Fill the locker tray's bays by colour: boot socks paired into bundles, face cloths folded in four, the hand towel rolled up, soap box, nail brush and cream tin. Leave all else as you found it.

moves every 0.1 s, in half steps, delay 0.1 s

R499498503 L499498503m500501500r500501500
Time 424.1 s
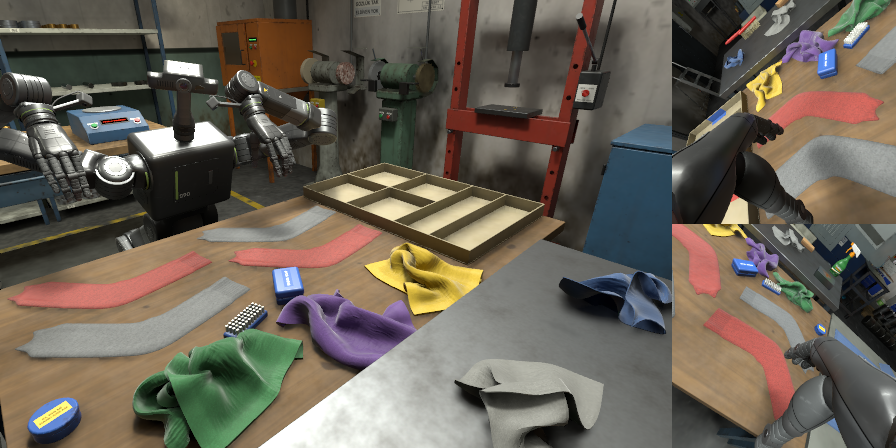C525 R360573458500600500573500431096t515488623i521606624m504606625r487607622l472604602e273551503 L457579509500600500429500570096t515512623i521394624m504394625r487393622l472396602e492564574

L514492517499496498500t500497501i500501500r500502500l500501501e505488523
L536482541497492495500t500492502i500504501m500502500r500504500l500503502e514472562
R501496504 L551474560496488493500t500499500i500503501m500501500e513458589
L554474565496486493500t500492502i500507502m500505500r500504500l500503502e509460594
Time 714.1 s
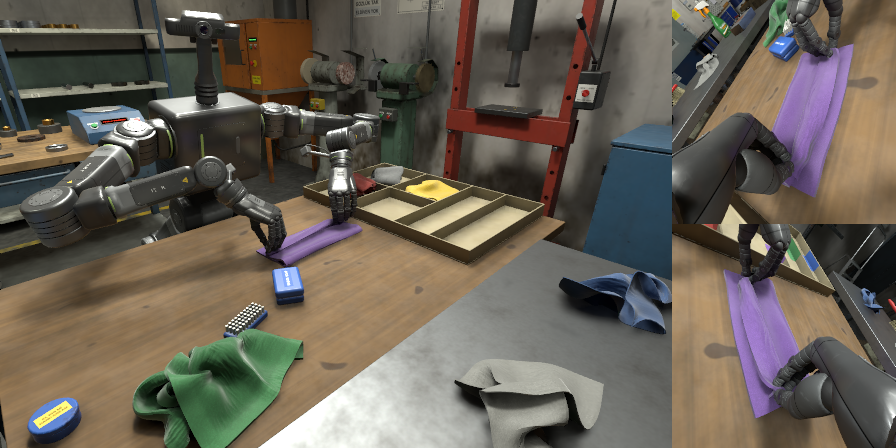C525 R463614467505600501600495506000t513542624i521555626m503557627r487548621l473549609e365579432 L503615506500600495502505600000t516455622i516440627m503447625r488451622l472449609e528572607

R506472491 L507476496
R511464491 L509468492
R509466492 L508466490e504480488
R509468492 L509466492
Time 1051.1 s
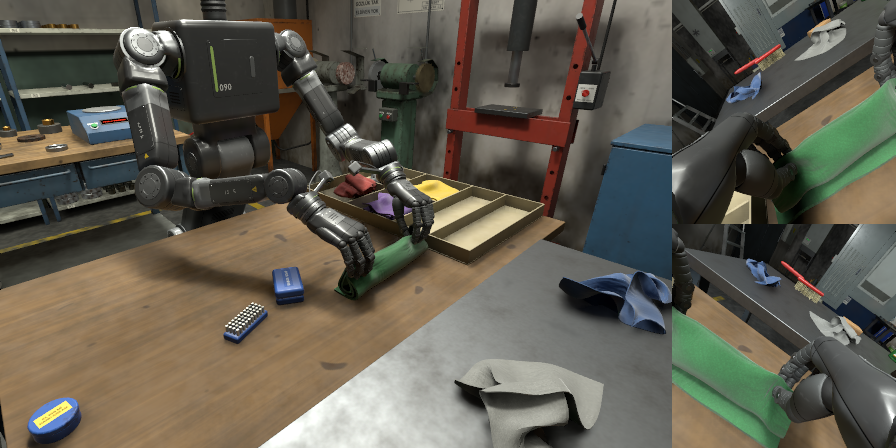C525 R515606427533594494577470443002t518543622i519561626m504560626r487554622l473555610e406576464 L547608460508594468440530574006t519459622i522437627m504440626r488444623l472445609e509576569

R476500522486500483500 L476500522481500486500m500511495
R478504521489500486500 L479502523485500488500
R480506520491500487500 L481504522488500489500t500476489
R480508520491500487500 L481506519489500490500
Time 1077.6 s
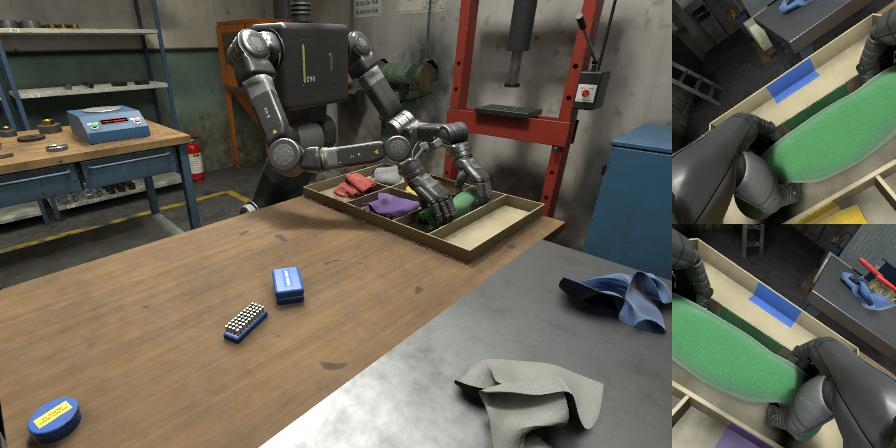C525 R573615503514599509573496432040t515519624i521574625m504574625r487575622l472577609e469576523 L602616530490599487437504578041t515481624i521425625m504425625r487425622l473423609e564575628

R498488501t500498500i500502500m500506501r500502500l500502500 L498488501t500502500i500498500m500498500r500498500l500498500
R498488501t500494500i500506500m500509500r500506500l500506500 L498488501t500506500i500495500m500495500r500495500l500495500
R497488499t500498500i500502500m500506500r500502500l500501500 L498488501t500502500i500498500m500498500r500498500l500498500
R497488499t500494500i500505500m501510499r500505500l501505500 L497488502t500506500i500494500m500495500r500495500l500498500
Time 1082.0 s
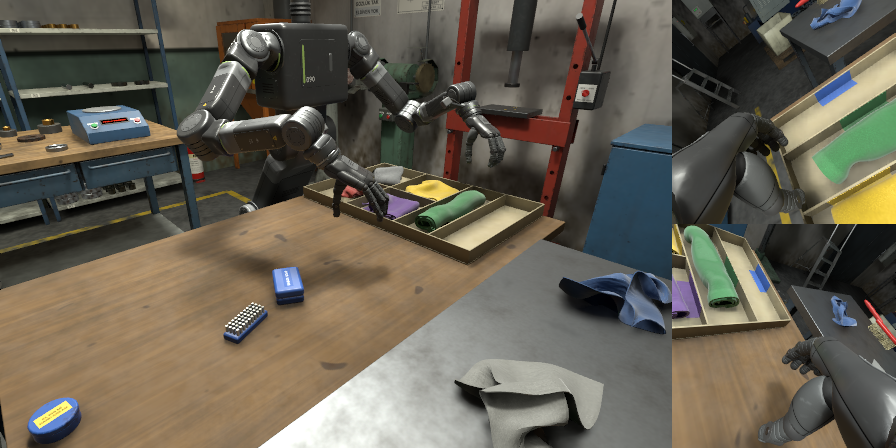C525 R514590457504600506599496490082t515498625i521595625m504596625r488596622l472597606e423553494 L614588549496599488437507577060t515490625i521416626m504415625r488415622l473413609e574569642

R438504449497484499500
R437506448496484501500
R438508449496484501500
R437508450497484502500
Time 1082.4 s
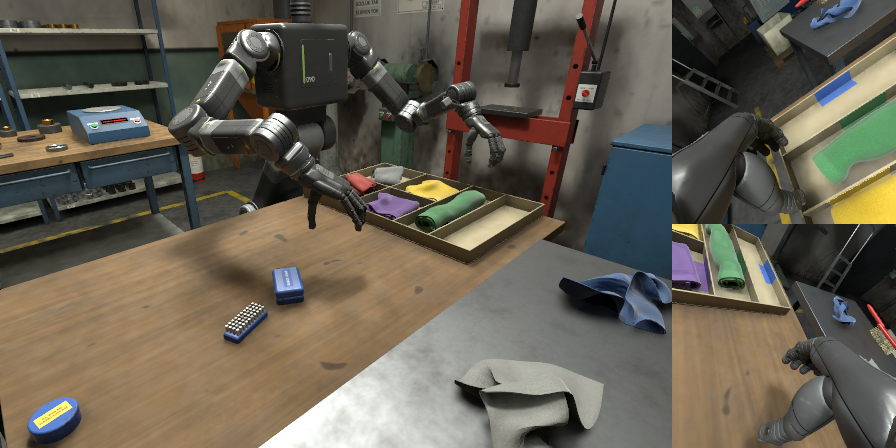C525 R501591446504600504600496502082t515498625i521595625m504596625r488596622l472597606e419550493 L614588549496599488437507577061t515491625i521416626m504415625r488415622l473413609e574569642

R440506451498484501500
R440508451497484499500
R443510453496484501500
R448514457496484501500
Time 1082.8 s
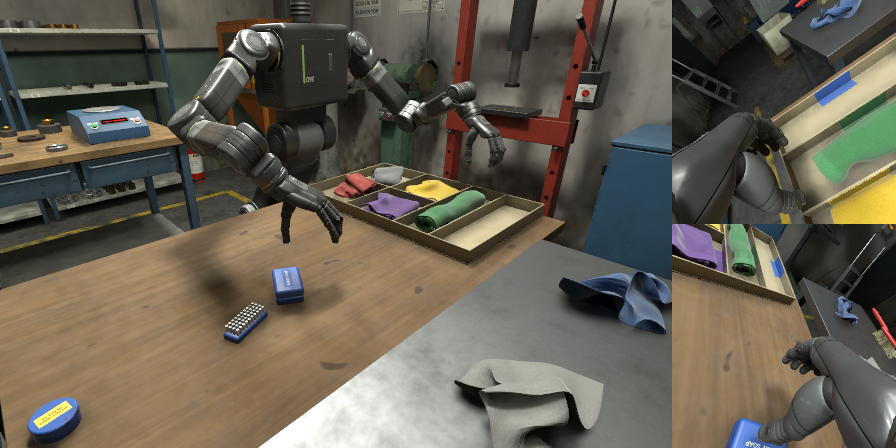C525 R490593436504600503599495512082t515498625i521595625m504596625r488596622l472597606e420547491 L614588549496599488437507577061t515491625i521416626m504415625r488415622l473413609e574569642

R458520465498488501500
R467528471498492501500
R476536478
R480538484498496501500
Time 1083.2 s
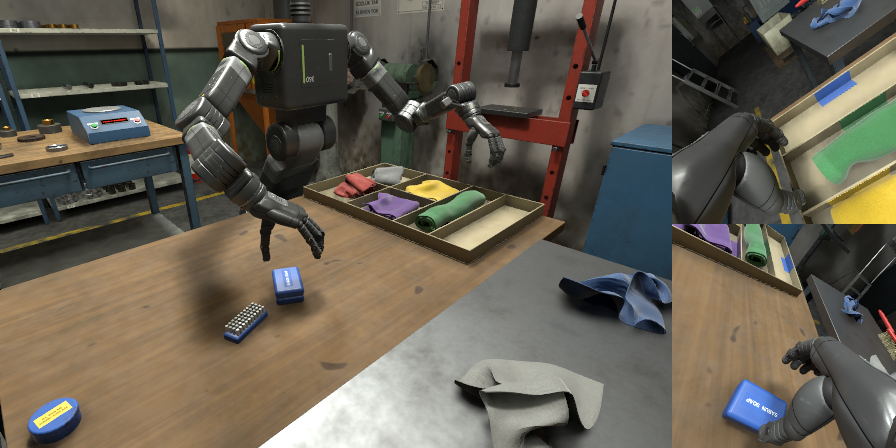C525 R481598428504600502598496521082t515498625i521595625m504596625r488596622l472597606e425545488 L614588549497599488437507577061t515491625i521416626m504415625r488415622l473413609e574569642

R488524493
hold
hold
hold
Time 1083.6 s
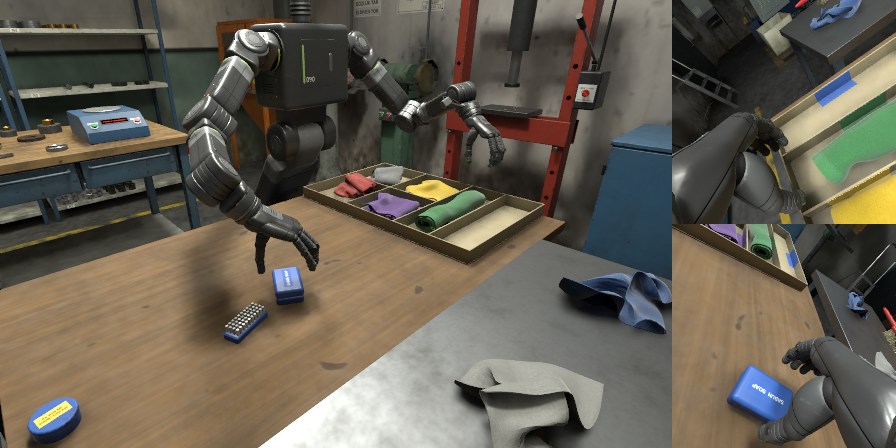C525 R478604425504600502597496523082t515498625i521595625m504596625r488596622l472597606e430545487 L614588549496599488437507577061t515491625i521416626m504415625r488415622l473413609e574569642

hold
hold
R502496503 L503500505
hold
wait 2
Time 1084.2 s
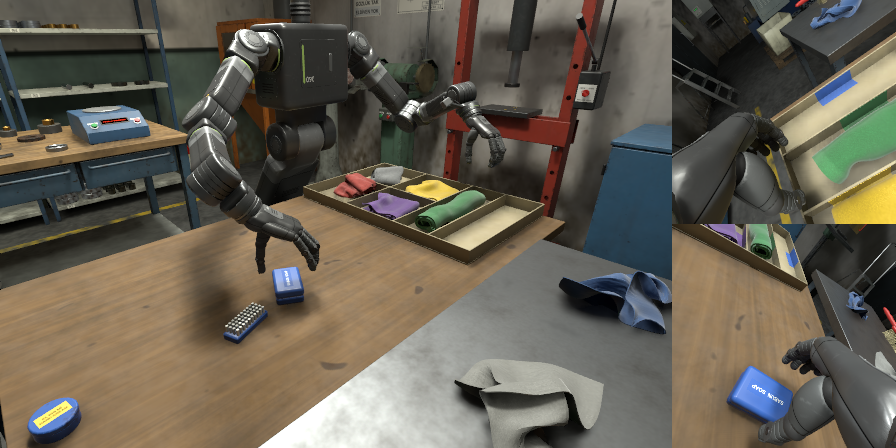C525 R478603425504600501597496523082t515498625i521595625m504596625r488596622l472597606e430545487 L614588549497599488437507577061t515491625i521416626m504415625r488415622l473413609e574569643

R499512503
R499526503
R499532503
R499528503
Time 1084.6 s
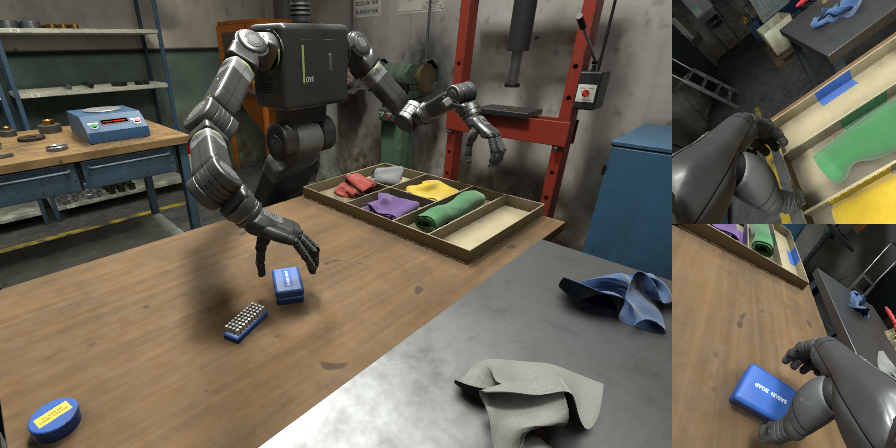C525 R478606426504600502597496523082t515498625i521595625m504596625r488596622l472597606e431545487 L614588549497599488437507577061t515491625i521416626m504415625r488415622l473413609e574569643

R501526504
R501524504
R501524504
R501520504
